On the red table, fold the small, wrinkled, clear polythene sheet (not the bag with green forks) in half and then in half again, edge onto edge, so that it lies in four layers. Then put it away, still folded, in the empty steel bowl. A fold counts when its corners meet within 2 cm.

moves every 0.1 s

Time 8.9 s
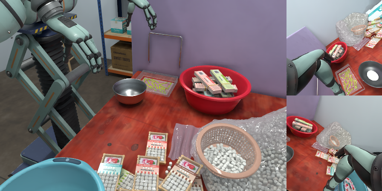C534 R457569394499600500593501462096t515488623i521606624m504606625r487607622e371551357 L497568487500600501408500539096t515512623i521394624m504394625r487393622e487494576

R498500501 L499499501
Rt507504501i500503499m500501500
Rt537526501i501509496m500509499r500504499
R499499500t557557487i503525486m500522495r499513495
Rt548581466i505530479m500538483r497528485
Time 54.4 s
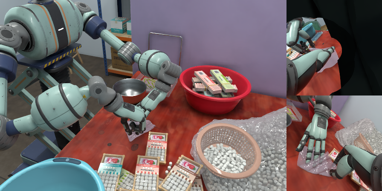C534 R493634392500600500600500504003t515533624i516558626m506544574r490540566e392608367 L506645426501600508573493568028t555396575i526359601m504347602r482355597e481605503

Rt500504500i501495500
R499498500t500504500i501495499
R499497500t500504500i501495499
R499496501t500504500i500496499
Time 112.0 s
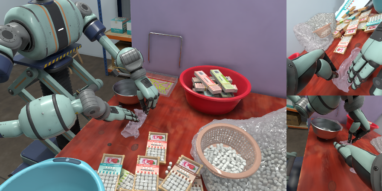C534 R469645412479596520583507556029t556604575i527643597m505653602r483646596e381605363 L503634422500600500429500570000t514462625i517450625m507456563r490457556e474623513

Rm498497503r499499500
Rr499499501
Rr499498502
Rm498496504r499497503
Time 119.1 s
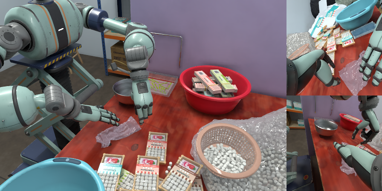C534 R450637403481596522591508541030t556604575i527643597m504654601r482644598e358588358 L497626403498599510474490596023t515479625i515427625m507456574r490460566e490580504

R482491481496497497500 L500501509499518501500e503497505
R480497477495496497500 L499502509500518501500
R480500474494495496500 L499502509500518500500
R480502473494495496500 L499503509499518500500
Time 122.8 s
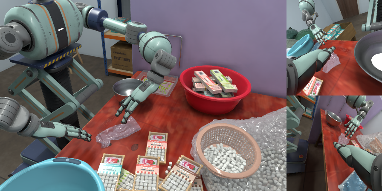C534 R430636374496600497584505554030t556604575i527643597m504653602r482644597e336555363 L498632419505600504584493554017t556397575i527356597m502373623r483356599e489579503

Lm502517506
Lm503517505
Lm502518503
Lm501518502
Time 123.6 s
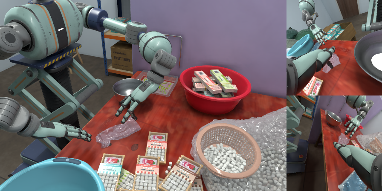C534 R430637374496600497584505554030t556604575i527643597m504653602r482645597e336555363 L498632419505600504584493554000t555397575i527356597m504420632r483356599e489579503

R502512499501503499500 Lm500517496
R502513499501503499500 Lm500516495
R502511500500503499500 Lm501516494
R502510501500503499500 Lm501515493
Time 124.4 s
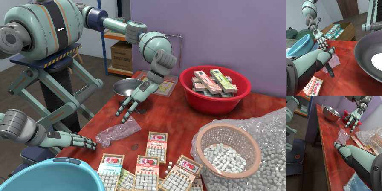C534 R434646374497600499587503549030t556604575i527643597m504653602r482645597e339561361 L498632419505600504584493554000t556397575i527356597m505463614r483356599e489579503

Lm500511489
Lm500507491
Lm500504493
L498502500500500499500m500501495
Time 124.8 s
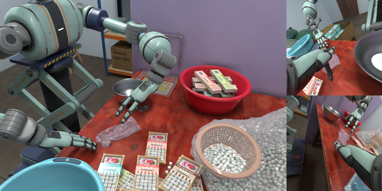C534 R433646374497600499587503549030t556604575i527643597m504653602r482644597e339561361 L498632419505600504584493554000t556397575i527356597m505474601r483356599e489579503

L498506499500502498500m500501495
L497509498500503497500m500500495
L497510497501503497500m500500495
L497511496501503497500m500500495
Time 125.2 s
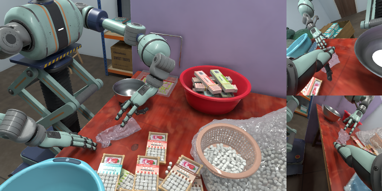C534 R433646374497600499587503549030t556604575i527643597m504653602r482645597e339561361 L498635417509600505585490551000t556397575i527357597m505474594r483356599e487580500

L497510497501503497500m500500495
L497509498500503497500m500500495
L497509499500502498500m500499495
L497508501m500499495
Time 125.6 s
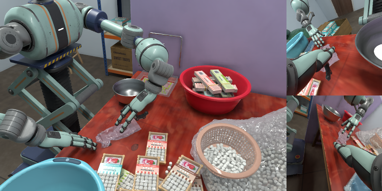C534 R433646374497600499587503549030t556604575i527643597m504653602r482645597e339561361 L498640415512599505587487548000t555397575i527357597m505474588r483356599e484582496

L498507502500500499500m500499495
L498507503m501499495
L497507503m501498495
L497505503m500498496
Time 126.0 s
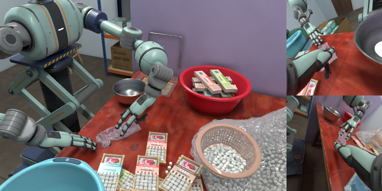C534 R433646374497600499587503549030t556604575i527643597m504653602r482645597e339561361 L498643415513599505587486548000t556397575i527357597m506472582r483356599e484584496

Lm500498496
L497499502m500498496
Lm500498496
Lm500498496
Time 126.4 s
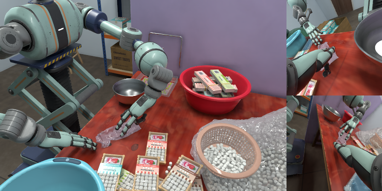C534 R433646374497600499587503549030t556604575i527643597m504653602r482645597e339561361 L498644415513599505587486548000t556397575i527357597m506469575r483356599e483584496

Lm500498496
Lm500497496
L497499503m500497496
L497500503m500497497
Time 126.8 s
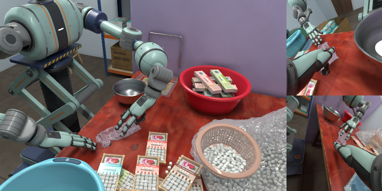C534 R433646374497600499587503549030t556604575i527643597m504653602r482644597e339561361 L498644415513599505587486548000t556397575i527357597m506466570r483356599e483584496

L498502503m500497497
L498502503m500497497
L497501503m500497497
L497501503m500497497
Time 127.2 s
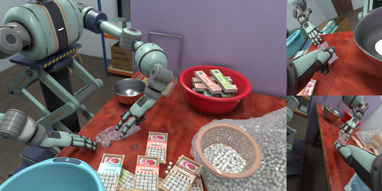C534 R433646374497600499587503549030t556604575i527643597m504653602r482645597e339561361 L498645415513599505587487548000t556397575i527356597m506462566r483355598e483585496

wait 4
L498501503
hold
L497501503
hold
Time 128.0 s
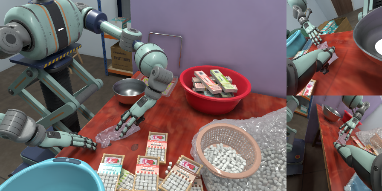C534 R433646374497600499587503549030t556604575i527643597m504653602r482645597e339561361 L498646415512599504587487548000t556397575i527356596m506460564r482355597e483585496

hold
L498502503
hold
L497501502
hold
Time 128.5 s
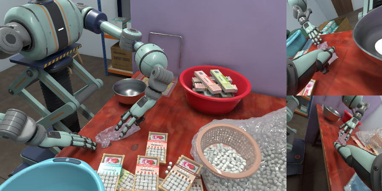C534 R433646374497600499587503549030t556604575i527643597m504653602r482645597e339561361 L498646415512599504587488548000t556397575i527355595m506460564r483354597e483585496

hold
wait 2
R501501501
R503502502
R504501503
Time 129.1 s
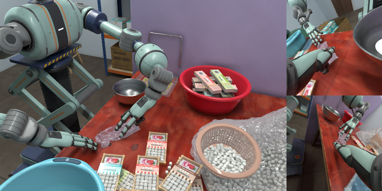C534 R434646374497600499587503549030t556604575i527643597m504653602r482645597e340563361 L498646415512599504587488548000t556397575i527355595m506460564r483354597e483585496

R505500504
R506499504
R505499504
R504498503
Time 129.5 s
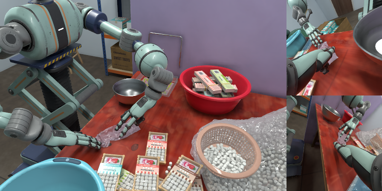C534 R437646376497600499587503549030t556604575i527643597m504653602r482645597e341566360 L498646415512599504587488548000t556397575i527355595m506460564r483354597e483585496

R503496503
R502494503
R501494504
R499493503
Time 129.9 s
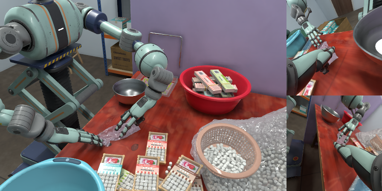C534 R439644377497600499587503549030t556604575i527643597m504653602r482645597e342567360 L498646415512599504587488548000t556397575i527355595m506460564r483354597e483585496

R499493503
hold
R498498500
R498499500
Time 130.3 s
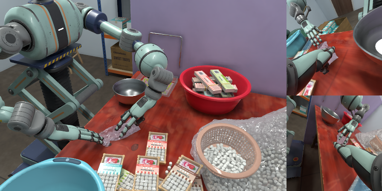C534 R439643378497600499587503549030t556604575i527643597m504653602r482645597e342566360 L498646415512599504587488548000t556397575i527355595m506460564r483354597e483585496

hold
hold
R500497501
R500494502
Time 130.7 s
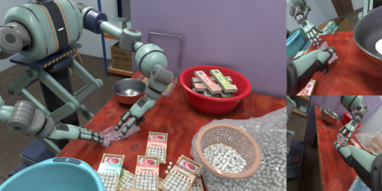C534 R439642379497600499587503549030t556604575i527643597m504653602r482645597e342566360 L498646415512599504587488548000t556397575i527355595m506460564r483354597e483585496

R501492503
R501492503
R502492503
R502492503
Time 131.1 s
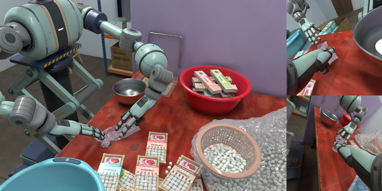C534 R441639380497600499587503549030t556604575i527643597m504653602r482645597e342566360 L498646415512599504587488548000t556397575i527355595m506460564r483354597e483585496

R502492504
R502492504
R501495503
hold
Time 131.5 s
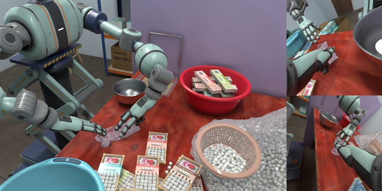C534 R442636381497600499587503549030t556604575i527643597m504653602r482645597e342567359 L498646415512599504587488548000t556397575i527355595m506460564r483354597e483585496

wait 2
Rt503498501i500498502m500499502
Rt518481511i496491510m499482514r500492508
Rt521453530i492478519m499429522r502452523
Rt499425543i490469522m501399489r506409504
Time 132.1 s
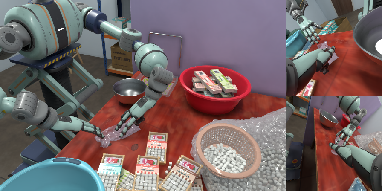C534 R442636381497600499587503549029t573585587i522633608m503624621r483628611e342567359 L498646415512599504587488548000t556397575i527355595m506460564r483354597e483585496

Rt456412539i493472516m503419459r507412464
Rt442431520m502465457r504451448
Rt461462503r502488465
Rt485482497m500498493
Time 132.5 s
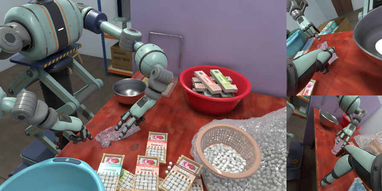C534 R442636381497600499587503549065t524495625i515606624m506544579r490541570e342567359 L498646415512599504587488548000t556397575i527355595m506460564r483354597e483585496

Rt492493498m500500495
R501498501500500499500t493505500i500497501r500500499
R505496503501500498500t495511501i500494502
R509495505502500497500t498512500i499491501
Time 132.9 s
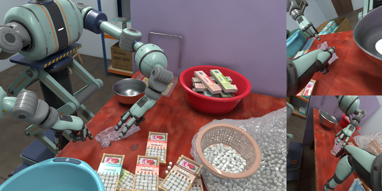C534 R443636382498600499587502549063t515495624i515602625m506544575r490540566e343568359 L498646415512599504587488548000t556397575i527355595m506460564r483354597e483585496

R510494505502500496500t500511500i500490501
R509494505502500496500t500510500i500490500
R509494505502500496500t500511500i500491499
R509495505502500497500t500511500i500490500
